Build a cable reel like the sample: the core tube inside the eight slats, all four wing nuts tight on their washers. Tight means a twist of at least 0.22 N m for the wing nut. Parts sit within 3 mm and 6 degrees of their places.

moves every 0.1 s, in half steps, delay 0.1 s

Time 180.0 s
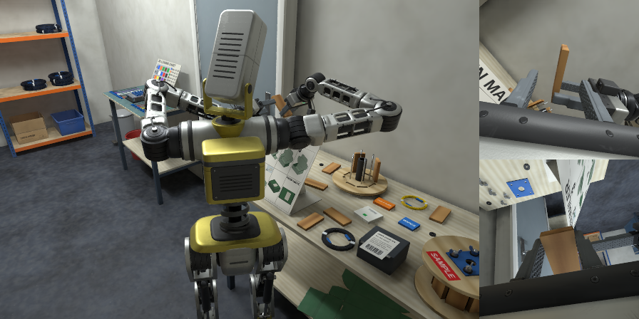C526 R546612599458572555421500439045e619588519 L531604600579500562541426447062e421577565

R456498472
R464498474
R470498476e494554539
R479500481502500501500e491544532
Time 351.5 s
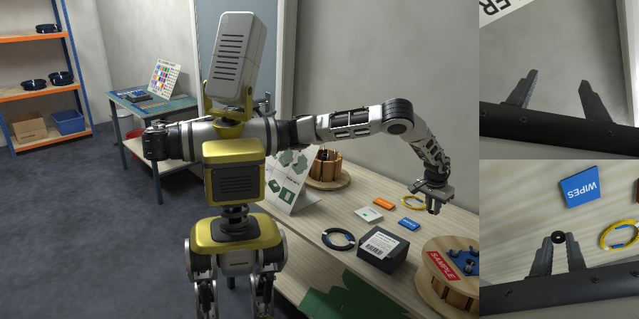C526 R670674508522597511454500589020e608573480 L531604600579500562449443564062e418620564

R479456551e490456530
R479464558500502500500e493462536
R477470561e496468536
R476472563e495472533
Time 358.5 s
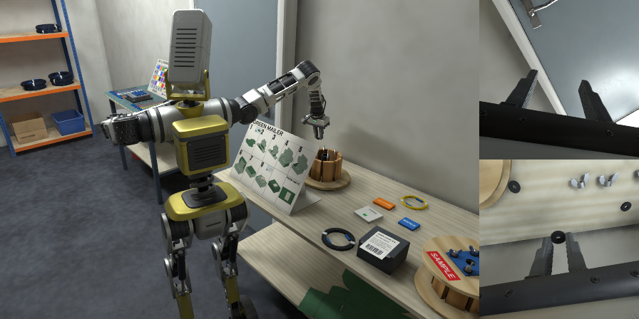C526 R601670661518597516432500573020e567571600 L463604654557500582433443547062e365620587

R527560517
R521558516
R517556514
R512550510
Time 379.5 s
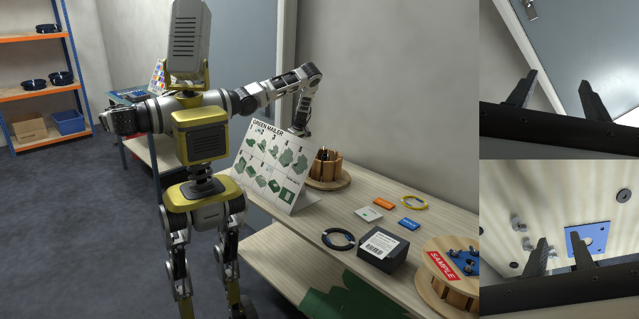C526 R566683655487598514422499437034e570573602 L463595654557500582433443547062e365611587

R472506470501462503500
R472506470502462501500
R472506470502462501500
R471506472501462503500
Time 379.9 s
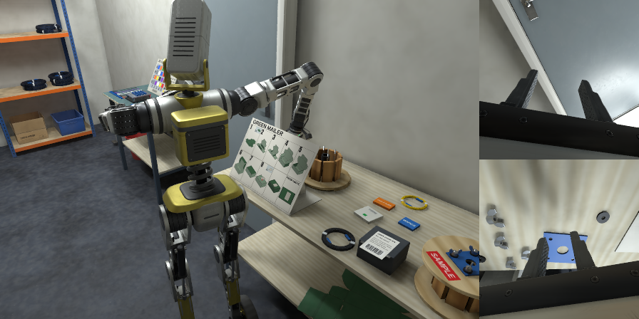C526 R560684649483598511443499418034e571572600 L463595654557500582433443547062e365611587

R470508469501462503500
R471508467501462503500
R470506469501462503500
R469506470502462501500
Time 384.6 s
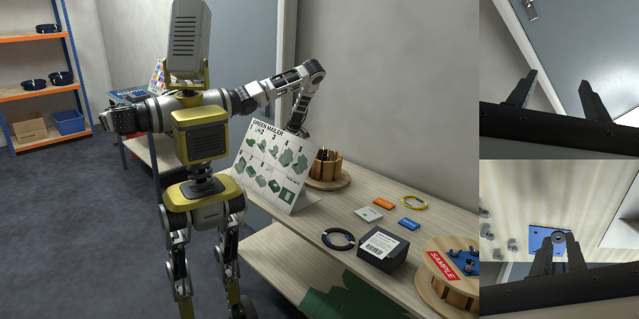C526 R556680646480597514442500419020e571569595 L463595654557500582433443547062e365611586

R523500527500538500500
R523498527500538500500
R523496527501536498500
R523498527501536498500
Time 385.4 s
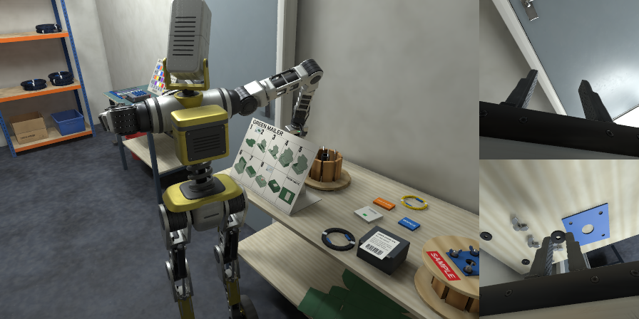C526 R566679658491597522408500462020e570570600 L463595654557500582433443547062e365611586

R525496528500538500500
R526498526500538500500
R526500526500536500500
R526498526500536500500
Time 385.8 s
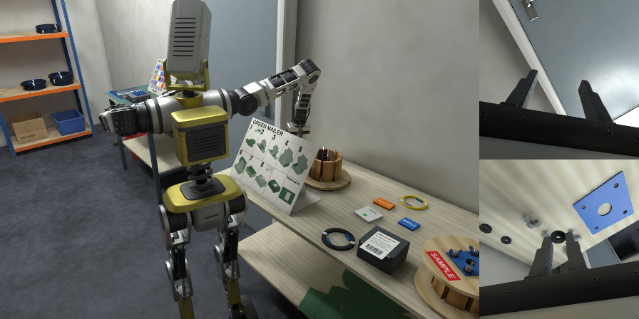C526 R571679663497597524401500489020e568570604 L463595654557500582433443547062e365611587

R526498526500538500500
R524500525500538500500
R524500525501536498500
R526504526501536498500
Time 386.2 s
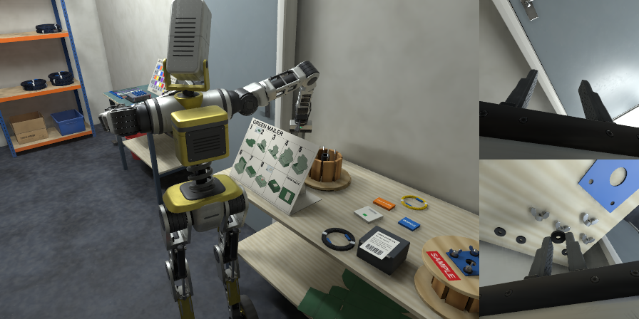C526 R577679669503597523401499517020e568573607 L463595654557500582433443547062e365611587

R528510527500536500500
R531518530500536500500
R535524530500536500500
R539528532500538500500
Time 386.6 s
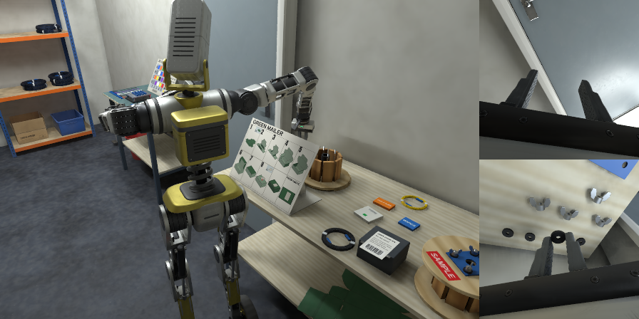C526 R583681675510597522409500542020e568580609 L463595654557500582433443547062e365611587

R542530532501538498500
R539530528501534498500
R531528522501528498500e481596504
R520522517501520498500e479568510
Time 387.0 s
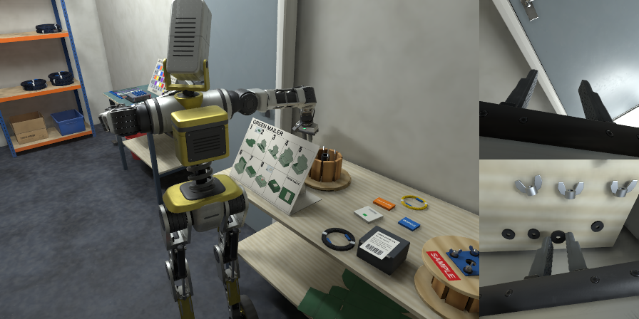C526 R591687681515597518424500565020e568601609 L463595654557500582433443547062e365611587

R511514512501512498500
R503506509
hold
R500500500500500500500
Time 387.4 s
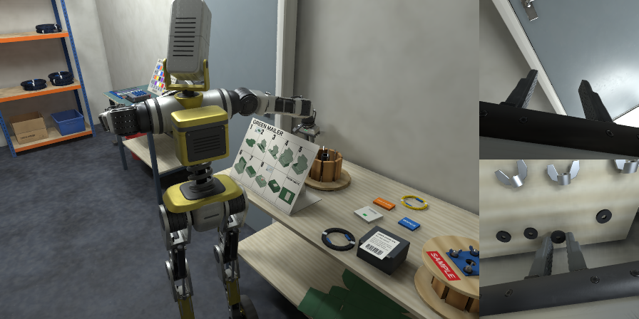C526 R594690684517597517431500573020e565611610 L463595654557500582433443547062e365611587

hold
hold
R499502502
R499506502
R500512500
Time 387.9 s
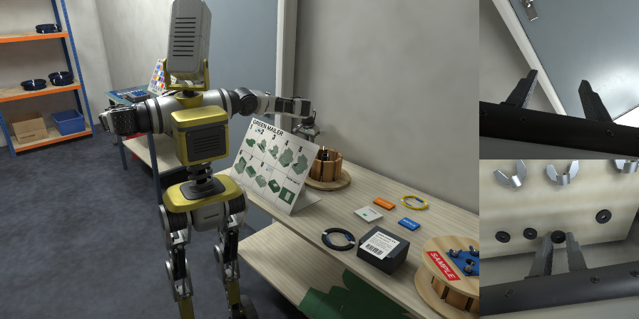C526 R594691684517597516431500573020e565611611 L463595654557500582433443547062e365611587

R500516500
R500516500
R500514500500502500500
R499510502
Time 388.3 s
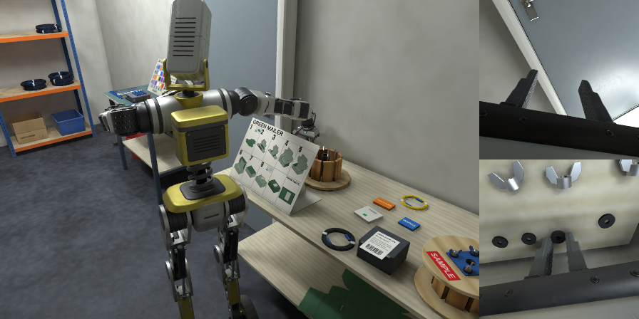C526 R594694684517597517432500573020e563613611 L463595654557500582433443547062e365611587

R499508502
R500504500
hold
R501500498
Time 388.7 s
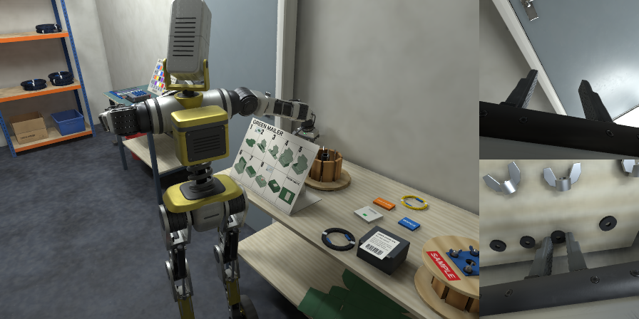C526 R594695684517597516432500573020e562615612 L463595654557500582433443547062e365611587

hold
hold
hold
R500500500500500500514
R500500500500500500512
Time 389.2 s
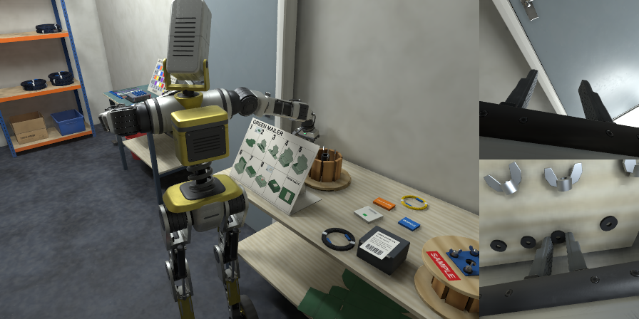C526 R594695684517597516432500573020e562615612 L463595654557500582433443547062e365611587

hold
hold
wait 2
R498494499
R497486498500500500506
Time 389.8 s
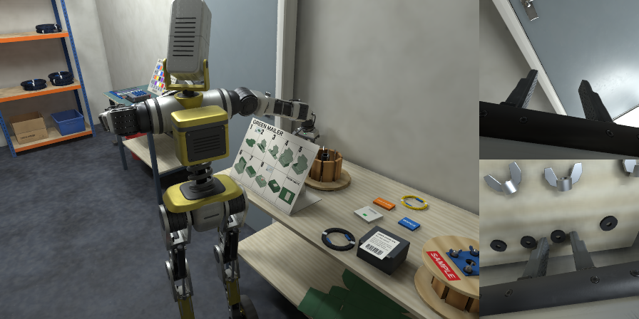C526 R594695684517597516432500573032e562615612 L463595654557500582433443547062e365611587

R491474496
R483464494500500500510
R471458486
R458458480500500500518
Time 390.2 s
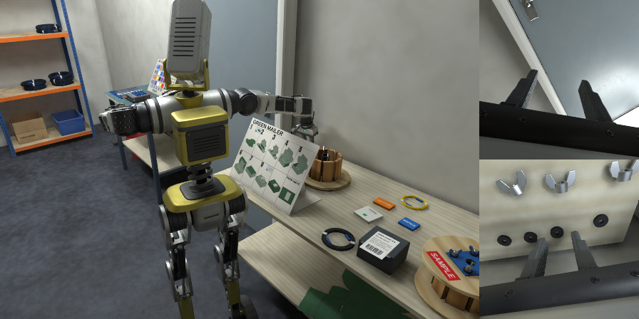C526 R591689683518597517432500573043e566609609 L463595654557500582433443547062e365611587

R445466474499502502500
R434476469498504503512
R429488466497508505500
R427496465496510507513
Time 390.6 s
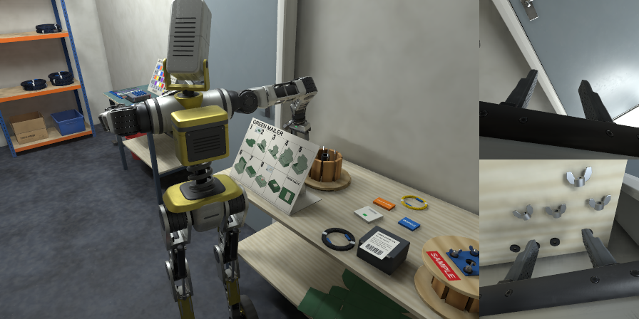C526 R579683677517597516434500575066e568589610 L463595654557500582433443547062e365611587

R426502464496510507500
R426504464494510506512
R424504463494512506500
R426504464497512505509
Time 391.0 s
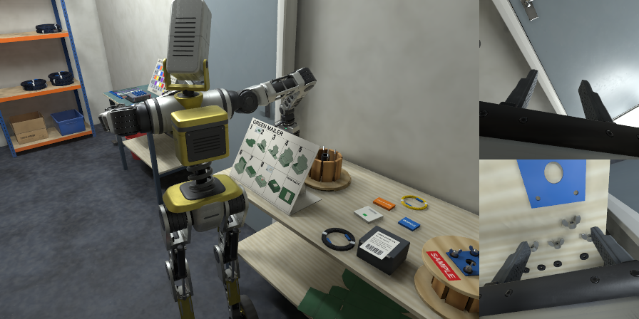C526 R563683669514598511440500580091e567580612 L463595654557500582433443547062e365611587

R434504469497510505500
R445504474497508505504
R460506481498506503500
R474504488499504502500
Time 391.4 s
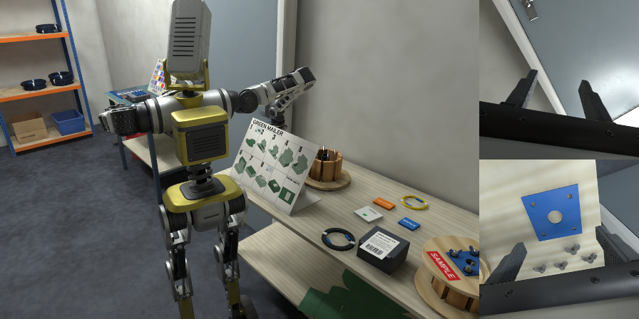C526 R550684663512599508446500584104e566579612 L463595654557500582433443547062e365611587

R488502492499502502500
hold
hold
hold
R502504501
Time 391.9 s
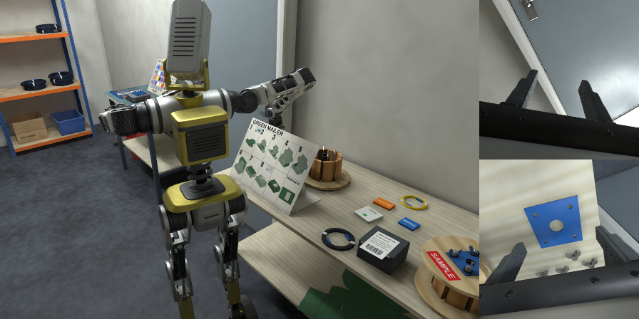C526 R547684662511599507447500585104e566580612 L463595654557500582433443547062e365611587

R503510499500500500503
R501520498
R503526499500500500494
R504530498
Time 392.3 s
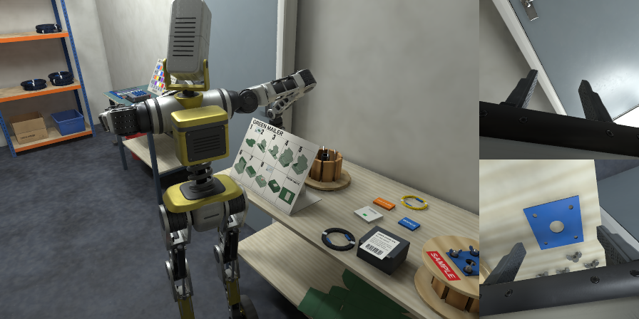C526 R548686662511599507447500585107e567583611 L463595654557500582433443547062e365611587

R504532498500500500494
R503530499
R504526500
R502518501501500498500
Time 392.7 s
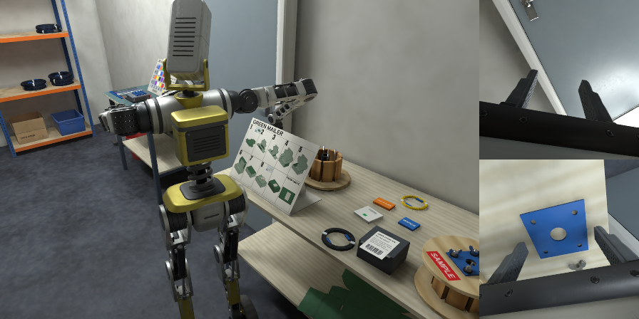C526 R548693661511599507447500585100e569592609 L463595654557500582433443547062e365611587

R502510501
R502506501
hold
R500502500
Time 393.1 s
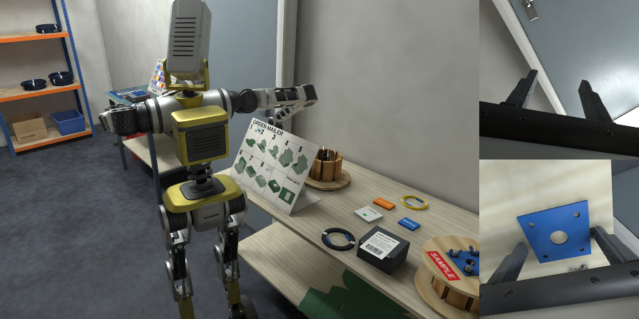C526 R549696661512599507447500585100e569596608 L463595654557500582433443547062e365611587

hold
hold
R500502500500500500460
R500502500500500500460
R500502500500500500460
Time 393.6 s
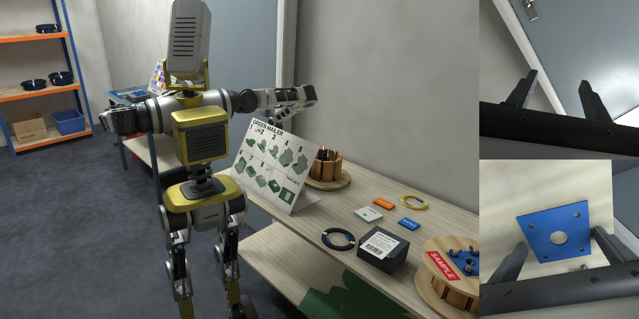C526 R549696661512599508447500585097e569597608 L463595654557500582433443547062e365611587

R500502500500500500490
R500502500500500500490
R500502500500500500490
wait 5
R500500500
R500496500
R500492500
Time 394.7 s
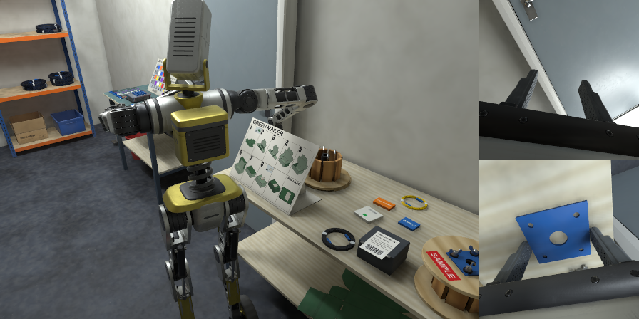C526 R549696662512599508447500585088e569597608 L463595654557500582433443547062e365611587

R500486500
R500486500
R500486500
R500488500
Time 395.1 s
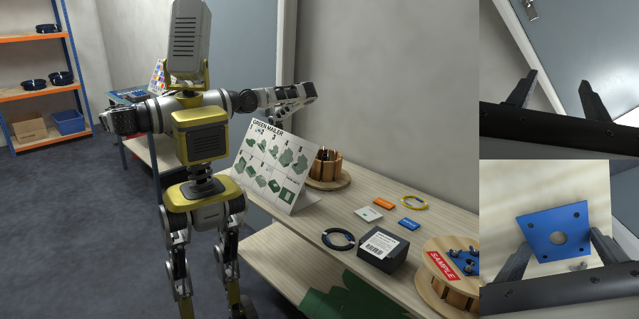C526 R549694661512599508447500585088e569593609 L463595654557500582433443547062e365611587

R499490502
hold
R500498500
hold
